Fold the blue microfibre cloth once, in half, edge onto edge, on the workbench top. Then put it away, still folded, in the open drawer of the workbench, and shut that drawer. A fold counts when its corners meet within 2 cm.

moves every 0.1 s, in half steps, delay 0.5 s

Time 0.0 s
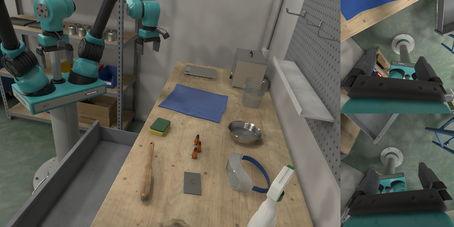C531 R399599489500600499430500429094 L481605572500600500430500429094

hold
R513506507500504500500 L505504504500504500500
R529514516500510500500 L513514511500510500500
R551524526503516501500 L524524519500516500500
R568532535503520501460 L532530524500520500460
R583538543500524500460 L537536530500524500460
R594540549499528498460 L542540534500528500460
R599544550500530500464 L545542535500530500464
R600546552500532500500 L546544536500530500500
R598546553500532500500 L546544536499530498500
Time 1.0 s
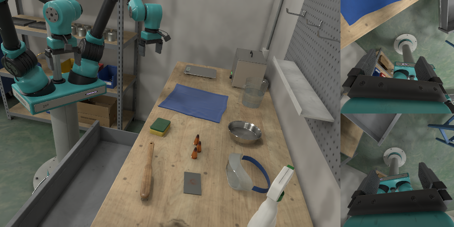C531 R407602493500600500424500435090 L484609575500600500423500436089

R598546553500530500500 L543544536499530498500
R599546550500530500500 L543542536502530499500
R599544550499530498500 L545542535502530499500
R599544550499530498500 L545542535500530500500
R599544550500530500500 L545542535500530500500
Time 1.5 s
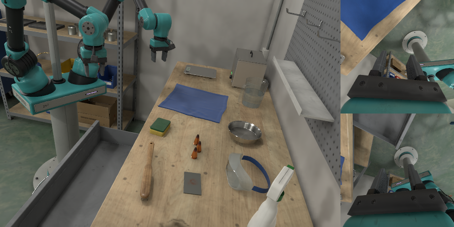C531 R433614506500600500409500459045 L496620584499600500409499458044

R600546552500530500500 L545544535500530500500
R600546552499530498500 L543546536500530500500
R597546551499530498500 L542546534499530498500
R597548551502530499500 L541546532499530498500
R594552549502530499500 L540548530500530500500
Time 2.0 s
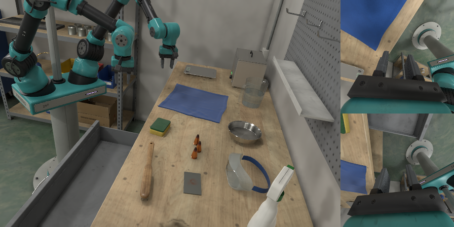C531 R460626521499600500401499486040 L508632593499600500401499486040

R592562545500530500500 L541552532502530499500
R581566542499526498500 L536550528502526499500
R564564533499518498500 L530544525500518500500
R548554524499510498500 L522534520500510500500
R536546519 L518526515
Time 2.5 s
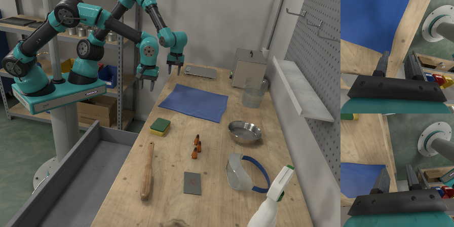C531 R487639535500600500401500515040 L520645603500600500401500515040

R521526509 L511516508
R509512504
hold
hold
hold
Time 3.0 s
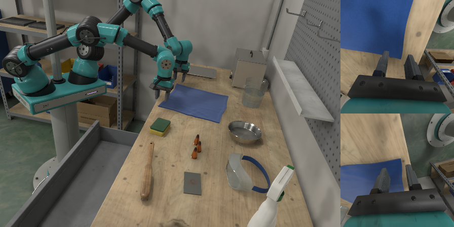C531 R505655544500600500406500533040 L528656609499600500405499533040

R502510499 L503508501
R505524497 L507520501499500498500
R505530497 L507526501
R503526498 L504524500
R502520499 L503518501500502500500
R500512500 L502510499
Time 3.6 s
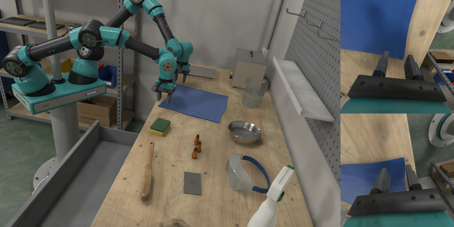C531 R507658545500600500405500533040 L529658610500600500405500532040

R500508500 L500506500
L500506500
L500506500
R500508500501502502500 L500506500
L500504500
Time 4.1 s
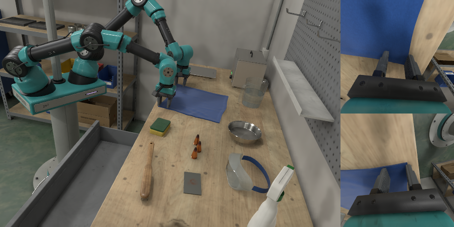C531 R508664545500600500405500533040 L530663610500600500406500533040

hold
hold
hold
L500504500
R500506500500500500490 L500506500500500500490
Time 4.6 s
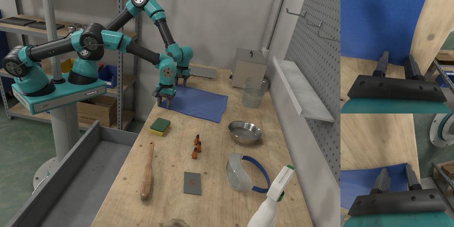C531 R508664545500600500406501533040 L530665610500600500406500533040

R499506498500500500490 L501506497500500500490
R499508498501500502490 L501506497500500500490
R502508499501500502494 L502506499500500500494
R502508499500500500490 L502506499500500500490
hold
R499508498501500502490 L500506500501500502492
R502506499
R502508499500500500493 L502506499500500500494
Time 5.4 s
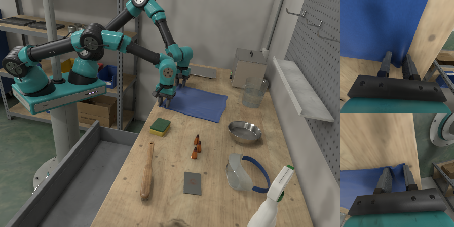C531 R508664545500600500406500533030 L531665610501600500406501533029

R502508499500500500493 L502506499500500500494
R499508498501500502495
R500508500501500502495
hold
hold
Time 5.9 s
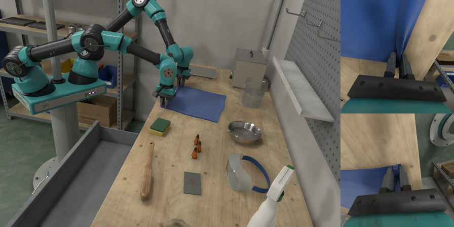C531 R508664544500600500406500533014 L531665610500600500406500533012

R500506500
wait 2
R494488501500498500500 L492488502500498500500
R486466503498496501500 L481466506500496500500
R481442506498494501500 L470442508500494500500
R477430508500492500500 L462430510501494502500
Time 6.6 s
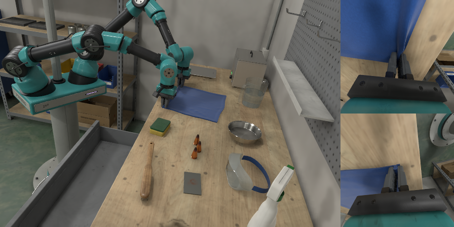C531 R509664544500600501406500533008 L531665610500600500406501533008

R472418507500492500500 L454420512501492502500
R468416509500492500500 L448418513500492500500
R464418509501490502500 L443418513500492500500
R466420510501490502500 L446422514500492500500
R487440505500492500500 L466442510501492502500
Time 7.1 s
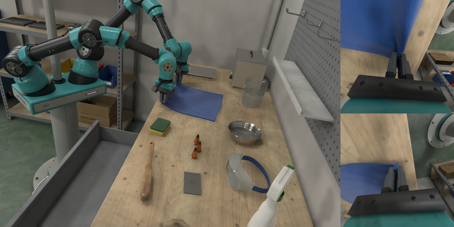C531 R506656545500600500405500530008 L526656611500600500405500530008

R510468501500492500500 L491468505501492502500
R539514492 L529512495
R561548486 L558548488
R567566485498500497500 L567562488
R558556488497500490500 L559552490
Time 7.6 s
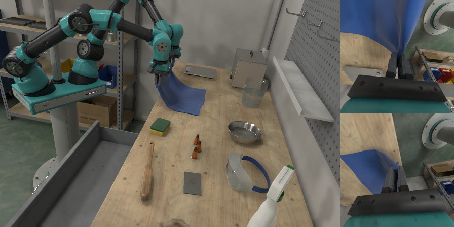C531 R497634548500600500402500522008 L512635615501600500403501523008

R547544490498500488500 L547544490
R535530492499500489500 L533532493
R519516496 L517516497
R506508499499500498500
L500500500
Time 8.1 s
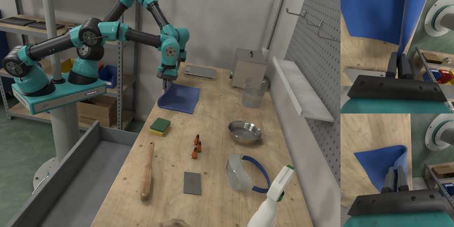C531 R510641545501600500402502519008 L523642613500600500402500520008

hold
L500500500
hold
hold
hold
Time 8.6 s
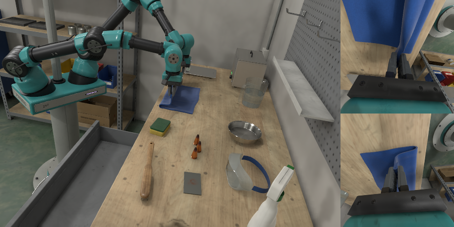C531 R516647544507600498402507519008 L529648612500600500402500520008

hold
R510506497499500494500 L510506497
R519512494497500486500 L518512492
R523516492496502481500 L521516493
R523514492495502480500 L521514493
R525516491495500480500 L525516491
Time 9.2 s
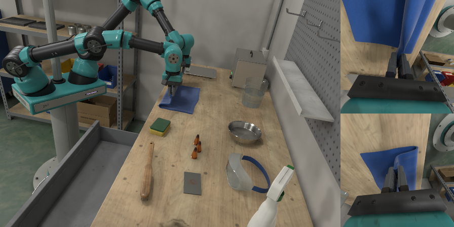C531 R516647544507600498402508519008 L529648612500600500402500520008

R528516489495500480500 L526518490
R534520488495500480500 L531520490
R539524487496500477500 L536524487
R544528485497502479500 L542528486
R548528483496502481500 L544528485499500498500
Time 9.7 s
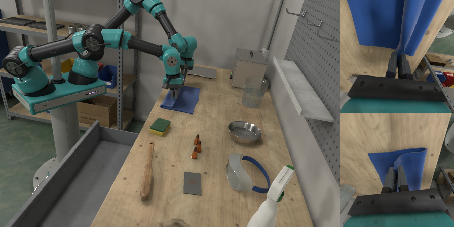C531 R520650542519598496404520519008 L534651610500600500402500520008

R542528486497500486500 L538526486
R532520487496500489533 L528520489500500500532
R517510493 L516510496500500500500
L506504499
hold
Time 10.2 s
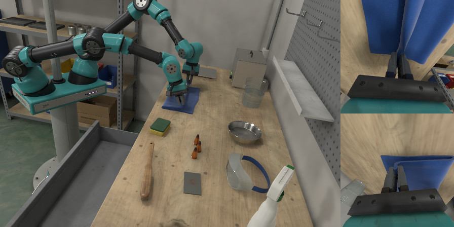C531 R532656539539592492410540519007 L544657606500600500402500520008

hold
hold
R500498500 L498496501
R497480502501500502500 L496478500
R490460503502500503500 L489458501
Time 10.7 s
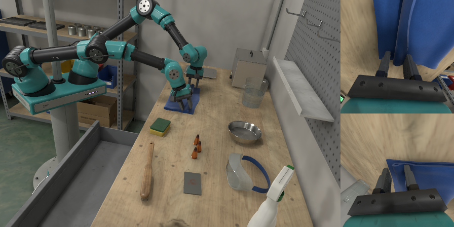C531 R537660536545589490413546518038 L549661604500600500402500520037

R471450505502500508500 L474450503
R450456509504500516500 L457458506
R435476516505500525500 L443478509
R434502516505500529500 L441502510
R442514514506500531500 L449514508
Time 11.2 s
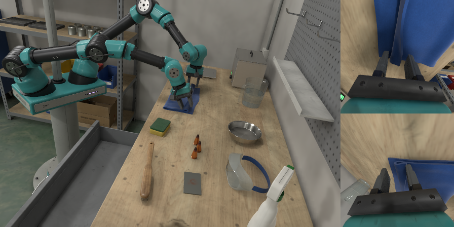C531 R537657537544589491413545518040 L548658604500600500402500520040

R459520509508500530500 L463518504
R470524508508500530500 L472522504
R478524505506500527500 L479522503
R484520504504500519500 L484520504
R486518503503500514500 L486518503
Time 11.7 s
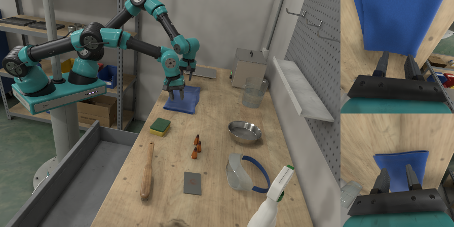C531 R522650540527596494406528520040 L536652606500600500402500520040

R490512503 L492510502
hold
hold
hold
R499508498501500502500 L497508499
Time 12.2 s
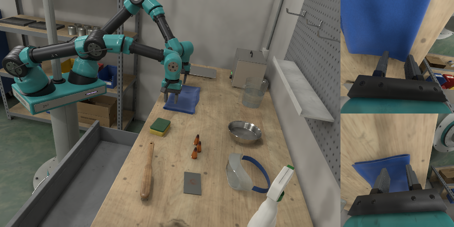C531 R515656541505600499402505521040 L529657608500600500402500520040

R495524496 L494522497
R493532495500500504500 L494530494500502500500
R494528497 L495526496
R496522497 L497520499
R499512498501500502500 L499510498
R500508500 L500508500
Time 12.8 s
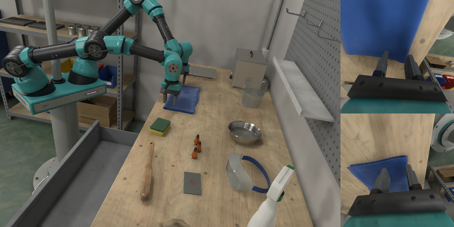C531 R514658542502600500402502521040 L528659608500600500402500520040

hold
R500508500500500500490 L500504500500500500490
R499508498500500500490 L499504498500500500490
R501506497501500502490 L501504497501500502490
R500506500499502503494 L502506499501500502494
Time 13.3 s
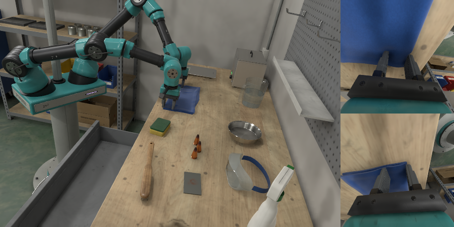C531 R513663541500600500402500520040 L527664607500600500402500521040

R500508500499502503490 L503506501500500500490
R500508500501500502500
R502506499501500502490 L500506500501500502494
R502508499500500500490
R501508502500500500494 L501506502500500500493
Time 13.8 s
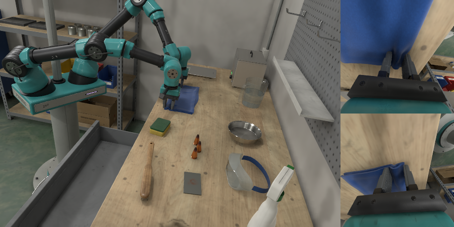C531 R513663541500600500402500520030 L527664607500600500402500521027

R500508500501500502494 L502506499500502500493
R500508500501500502495 L500508500501500502495
R501508502500500500495 L501508502500500500495
L501506502500500500495
hold
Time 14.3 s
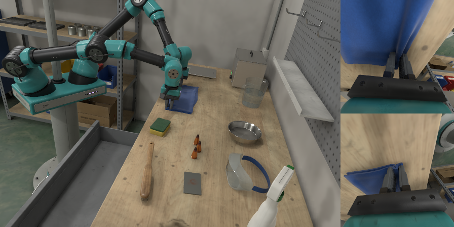C531 R514663540500600500402500521012 L528664606500600500402500521014

L498508501
hold
hold
R497486499 L495486498
R494460497 L491462496
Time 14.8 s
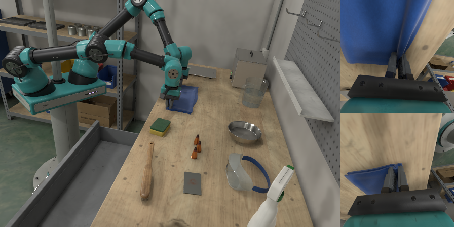C531 R514663540500600500402500521009 L528664606500600500402500521009

R488436491500498500500 L486440492
R481420486 L480424488
R467416477 L466418480
R454418471 L452420472
R443424463501498502500 L439426465
R437432462 L436434463499498503500
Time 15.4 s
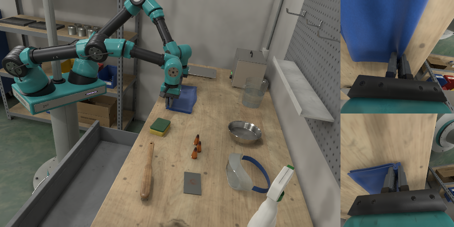C531 R513660540500600500402500521008 L527660606500600500402500521008

R437438462 L437440462
R445446467 L443448468
R459460475 L457462476
R469470481 L469470481
R482484489 L482484489
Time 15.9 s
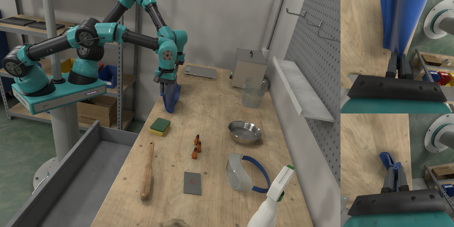C531 R503638533500600500402500520008 L517639600500600500402500521008

R494494497
hold
hold
hold
hold
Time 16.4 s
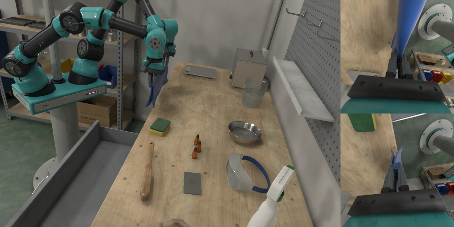C531 R490625525499600500402499520008 L503627592499600500402500520008

hold
hold
hold
R493502479 L492502477
R482504455499500498500 L482504455
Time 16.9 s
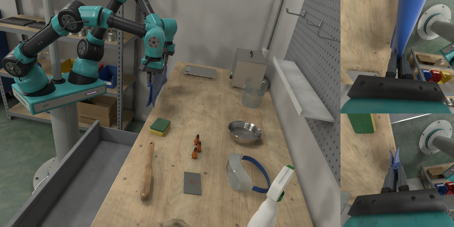C531 R489625525499600500402499520008 L502626591499600500402499520008

R473506431499500498500 L474506432502500499500
R467506420 L469506419
R464508408 L464510408
R462506404 L461510405
R460510399 L461510401
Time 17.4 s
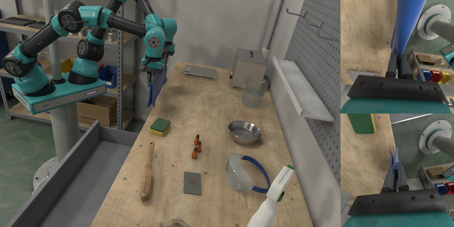C531 R489625523499600500402499520008 L502626590499600500402499520008

R459508402 L459508402499498498500
R461510402 L460508403
R461508401497498499500 L461508401
R461510402 L462510404
R461510402 L462512404
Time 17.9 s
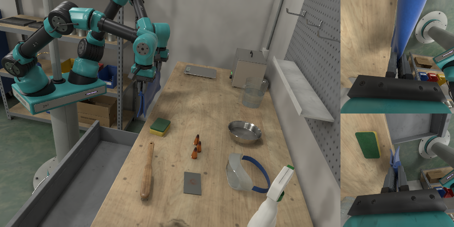C531 R481626504500600500402500520008 L494628570500600501402500520008

R465518400499500498500 L467518399
R471520399500500496500 L470522398
R476526399498500488500 L474528400
R476530399496500481500 L477530401
R477530401494500476500 L478530403
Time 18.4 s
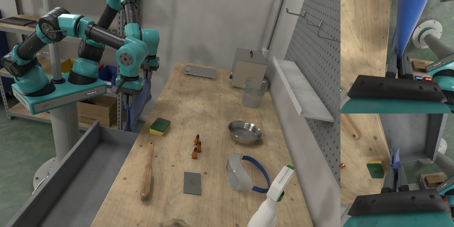C531 R469629474500600499402500519008 L482630541501600501402501519008

R478530403494500473500 L480530403
R477528398493500472500 L478532400
R479530404493500472500 L478534403
R481538408493500472500 L481540408
R484548410493500472500 L483550413
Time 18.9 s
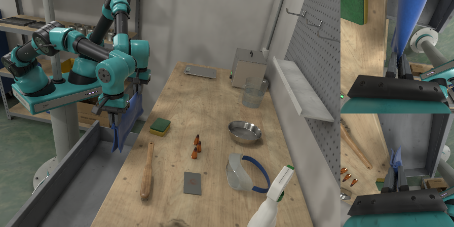C531 R461635446508600498402508519008 L474637513501600501402500519008

R498568430494500473500 L497570433
R509582451495500478500 L510588453
R526590469495500478500 L527598471
R528582484495500480500 L531592485
R490560499499500494500 L491568500
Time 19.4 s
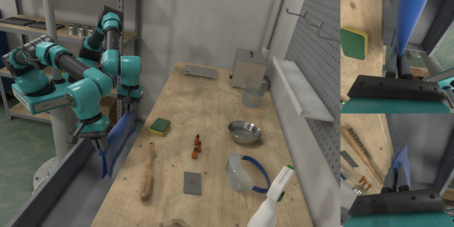C531 R455644420533594493407533518008 L468646487501600501402500519008

R441542510502500512500 L445546512
R419534515504500523500 L420536517
R421546519505500525500 L423542518
R422554516506500527500 L424550515
R430558514507500528500 L433552515
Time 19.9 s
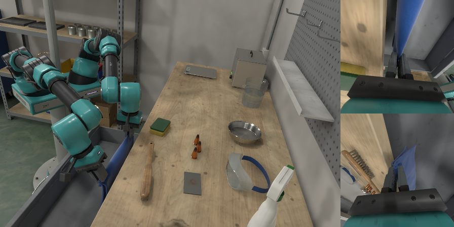C531 R459665408552585489417553515008 L472668475500600501402500519008

R444558511506500531500 L443554513
R457554508506500531500 L456550511
R472548507506500531500 L472544507
R481542504505500529500 L481538504
R488540502505500525500 L488536502
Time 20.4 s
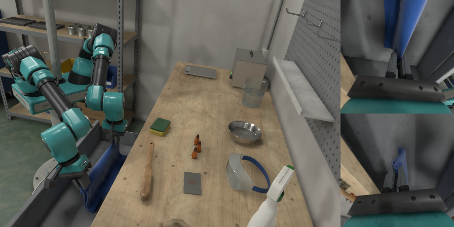C531 R440678411536593492409537517008 L453681478501600500402501519008

R489534501505500520528 L489532501501500502528
R496520500 L496518500
L498506501
R500500500
L500500500
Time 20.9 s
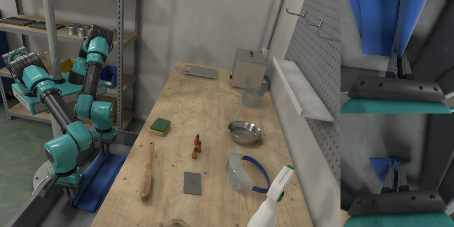C531 R430692413509600497402510519008 L443694481501600500402501519008

hold
R500496500 L500496500
R500478500 L502478499
R503456501 L502456499
R504434500 L502434499
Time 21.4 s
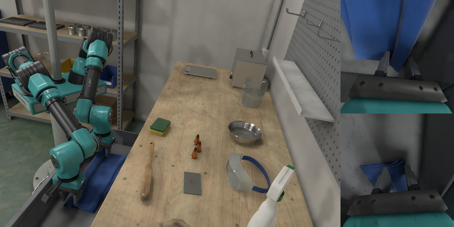C531 R428697413500600499402501519036 L441699481500600501402500519036

R504420500 L504420500
R504414500 L504416500
R504416500 L503416498
R502428499 L502426499
R503448501 L502446499
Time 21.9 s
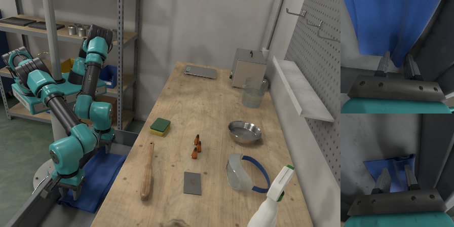C531 R428690413500600499402501519036 L441692481500600501402500519036

R502470499 L502470499
R500490500 L502492499500500500500
hold
R500500500
hold
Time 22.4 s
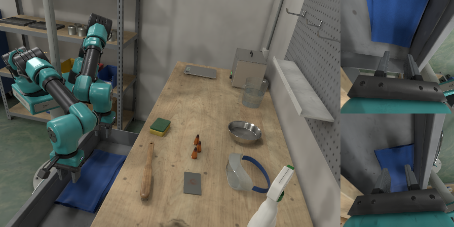C531 R429669414501600499402501519036 L442671481500600501402500519036

hold
R490498510501500493464 L494478506
R479496523500498484500 L488456511
R469488535500496475500 L482434517
R464490546500496470500 L479424523
R456486552499496466500 L472410532500496500500
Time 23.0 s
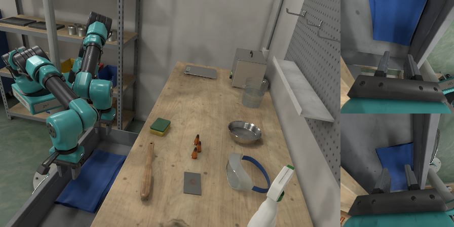C531 R429666414500600499402501519036 L442669480500600501402500519036

R456490552501496465500 L472418541500488500500
R455496555500494463500 L473432554500478500500
R454506558498494464500 L473452563500470500500
R453514559498496464500 L473464566500466500500
R454520560498496464500 L474468565500466500500
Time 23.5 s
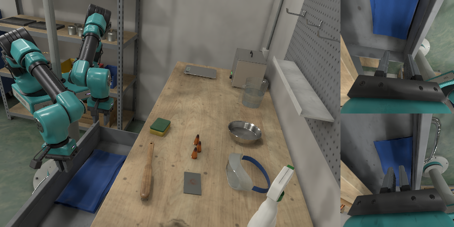C531 R423665421517599499403517516008 L439655484500600500402500519036

R456524557498496464500 L477472561501466502500
R457522554498494467500 L479474560501468502500
R463524548499494469500 L479476553500472500500
R471530546499496469500 L481478547500474500500
R479540544497496465500 L485480543501478502500
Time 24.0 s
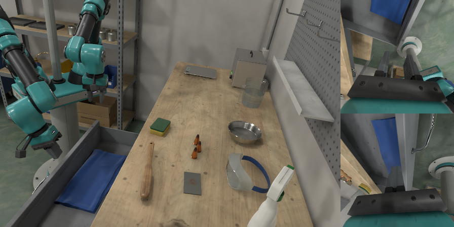C531 R411666436549587500413549512000 L431639499501600500400501497036

R493552541496494463500 L487484535501482502500
R502566536496496461500 L490490524500486500500
R509570532496496461500 L497496511
R521570525495496462500 L499498503
R540568519495498466500
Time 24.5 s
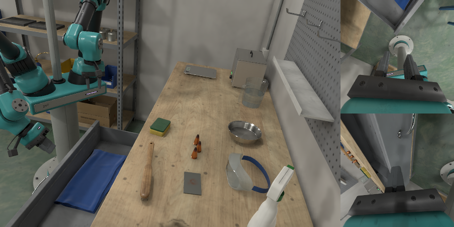C531 R400673451573569500432573507000 L425632514500600499405500469036

R555554508496498472500
R561534498498498480500
R557516491499500489500
R553506489
R558502488
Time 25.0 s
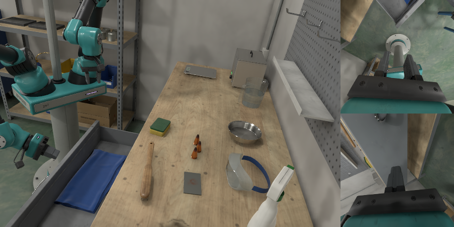C531 R401690460591541501459591502000 L423629520500600499409500459036

R570502486
R578502484 L500500500
R586502482
R592502481
R597502480
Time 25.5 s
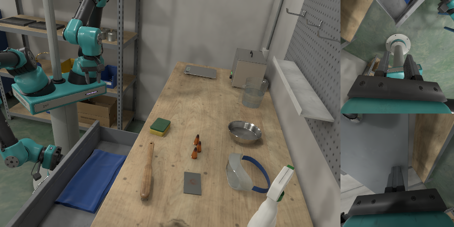C531 R415698460596527501473596500000 L423629520500600499409500459036

R595500481
R595500481
R595502481
R596502479
R590500482
